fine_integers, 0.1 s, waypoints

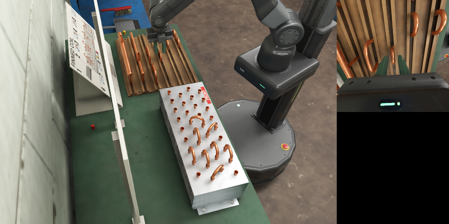R 441 -356 50, 0 0 -100, -94 35 0, 26. Base. Camera 1034 532 926, -37 -50 -78, -81 58 1
44085,-35626,5003,-17855,25837,25,2561,0,0,0

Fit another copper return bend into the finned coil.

44027,-35614,4320,-17900,25830,44,0,24,57,-1
